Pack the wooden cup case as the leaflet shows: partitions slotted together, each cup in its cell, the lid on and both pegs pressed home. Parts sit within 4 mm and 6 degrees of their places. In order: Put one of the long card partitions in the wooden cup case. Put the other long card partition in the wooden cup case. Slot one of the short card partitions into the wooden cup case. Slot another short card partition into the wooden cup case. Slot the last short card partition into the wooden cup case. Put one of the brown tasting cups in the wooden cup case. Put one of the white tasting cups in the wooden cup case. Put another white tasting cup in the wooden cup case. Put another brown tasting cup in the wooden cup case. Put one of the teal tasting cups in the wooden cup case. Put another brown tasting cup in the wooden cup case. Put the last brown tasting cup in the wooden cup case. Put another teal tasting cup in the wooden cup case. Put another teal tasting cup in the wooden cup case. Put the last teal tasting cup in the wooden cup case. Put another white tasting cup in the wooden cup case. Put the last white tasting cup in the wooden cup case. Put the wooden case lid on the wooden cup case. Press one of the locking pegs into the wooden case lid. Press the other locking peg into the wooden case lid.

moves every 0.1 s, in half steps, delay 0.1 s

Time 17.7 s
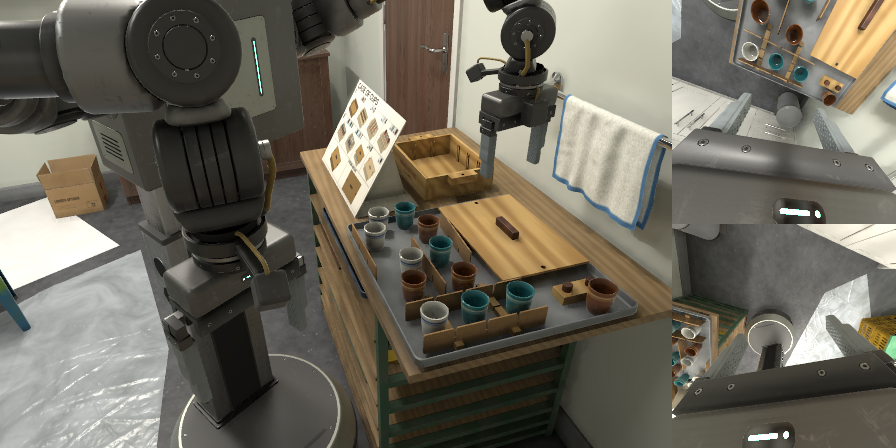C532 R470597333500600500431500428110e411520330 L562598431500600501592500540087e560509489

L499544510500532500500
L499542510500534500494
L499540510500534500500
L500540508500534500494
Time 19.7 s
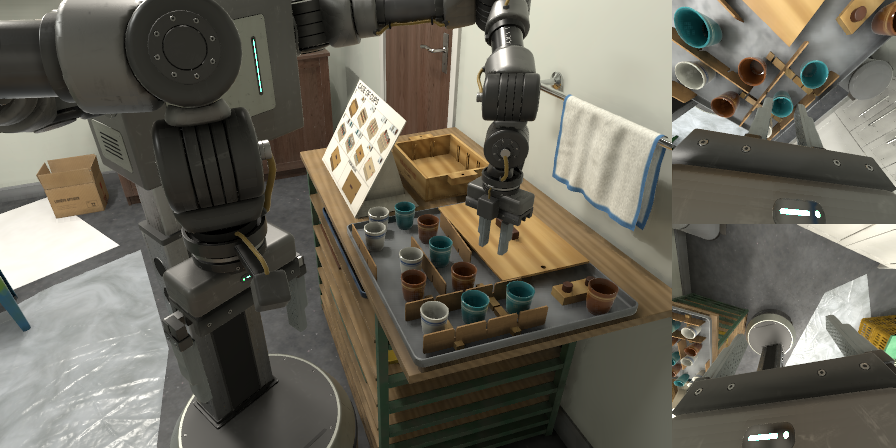C532 R470597333500600500431500428110e411519330 L563645441500600500564500423031e569539490

L501542511500534500500e504540507
L500538508501532498496e503534503
L500538508501530498500
L500536508500526500497
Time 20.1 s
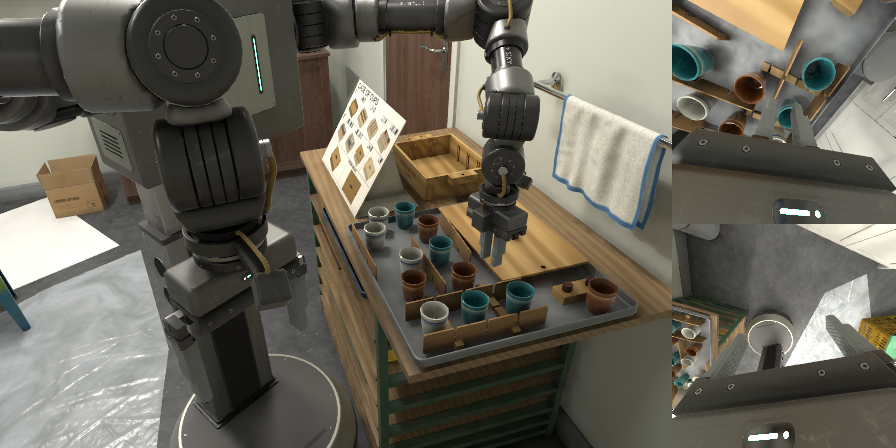C532 R470597333500600500431500428110e411519330 L563654443500600501543501410021e570547491

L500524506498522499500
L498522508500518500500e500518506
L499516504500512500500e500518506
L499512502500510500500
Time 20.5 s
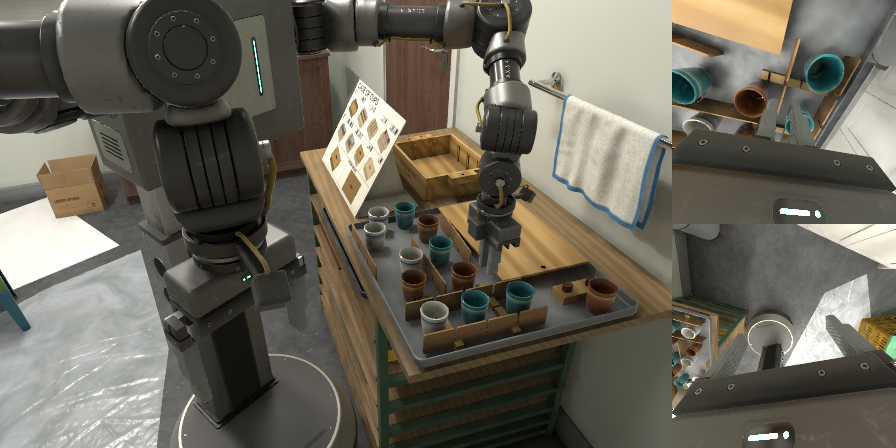C532 R470597333500600500431500428110e411520330 L563660444500600501528501404018e570552492

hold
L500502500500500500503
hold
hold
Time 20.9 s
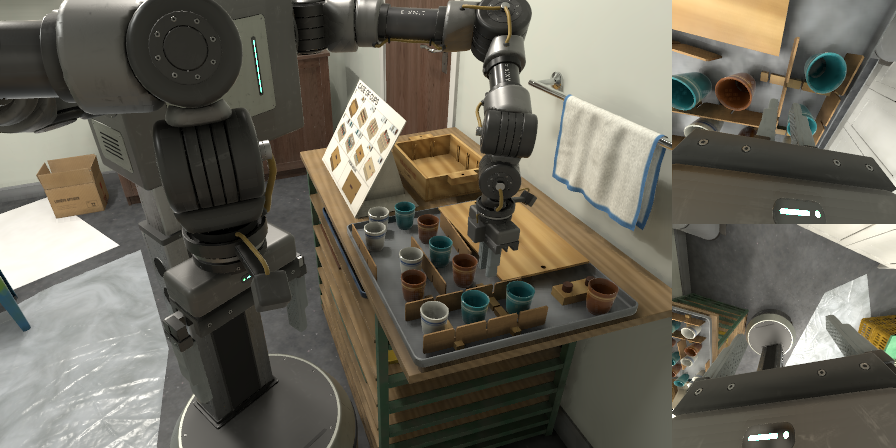C532 R470597333500600500431500428110e411520330 L563661444500600501526501403019e570554492

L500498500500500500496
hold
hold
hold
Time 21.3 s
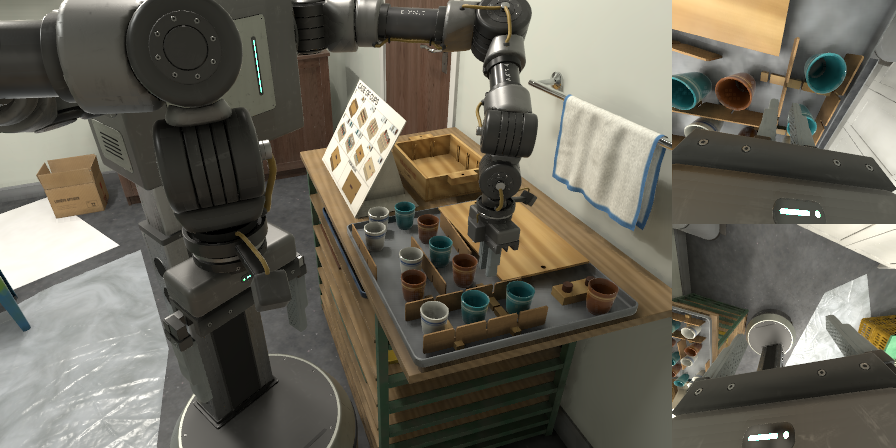C532 R470597333500600500431500428110e411520330 L563661444500600501526501403017e570553492

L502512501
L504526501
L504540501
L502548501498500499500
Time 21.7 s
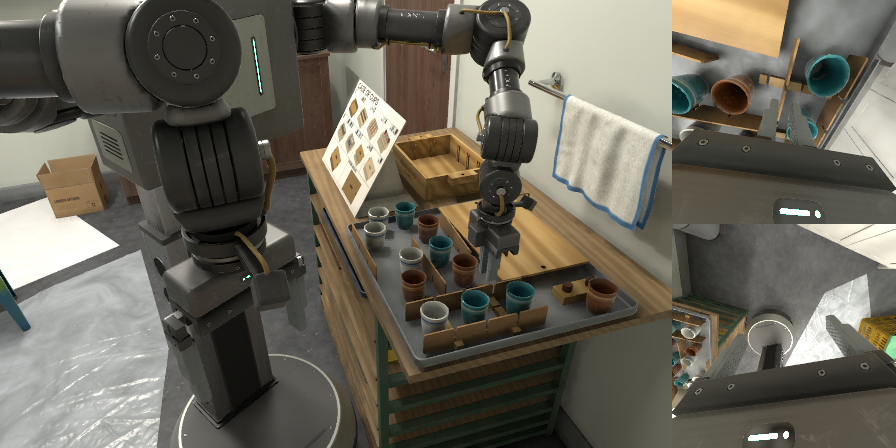C532 R470597333500600500431500428110e411520330 L564665444500600501526501403017e570555491

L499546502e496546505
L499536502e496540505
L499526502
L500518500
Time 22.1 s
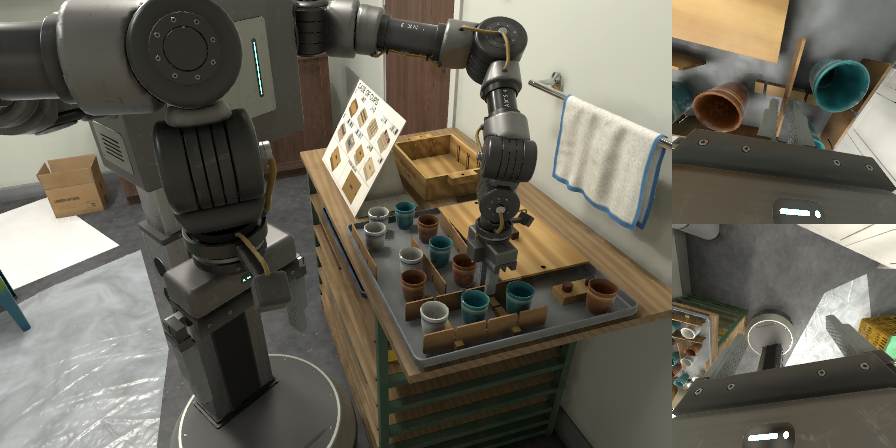C532 R470597333500600500431500428110e411520330 L564674445500600500526500403017e569564491

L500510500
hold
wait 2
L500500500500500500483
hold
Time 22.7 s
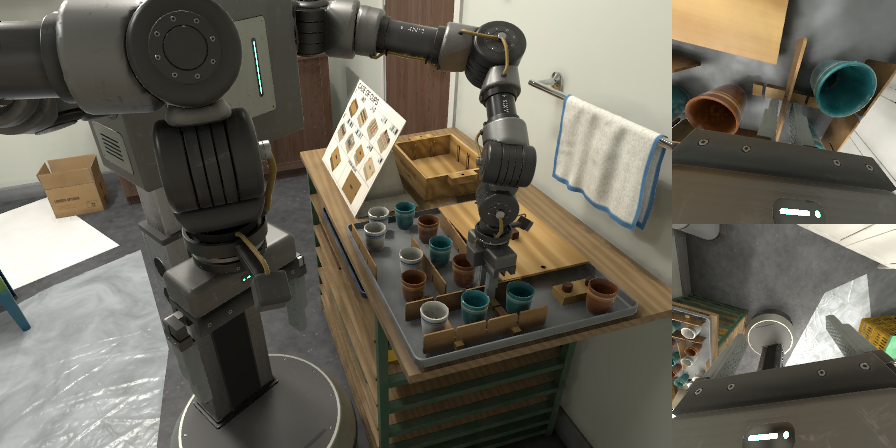C532 R470597333500600500431500428110e411520330 L564676445500600500526500403017e568566491

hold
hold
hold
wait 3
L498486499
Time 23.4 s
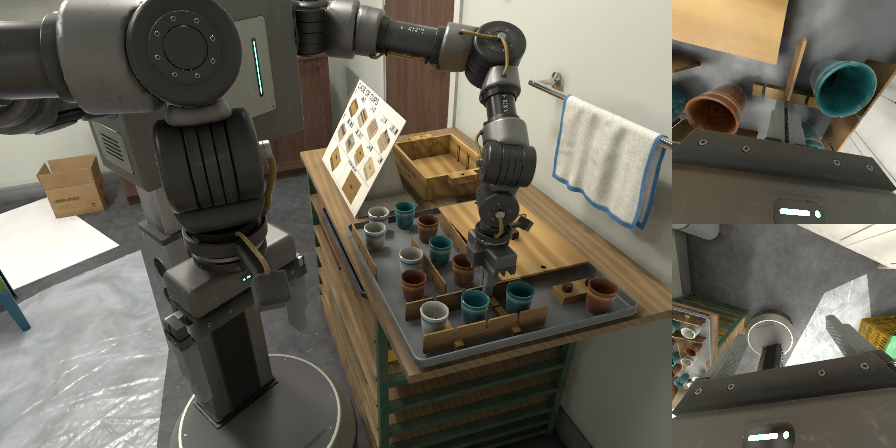C532 R470597333500600500431500428110e411520330 L564676445500600500526500403002e568566491

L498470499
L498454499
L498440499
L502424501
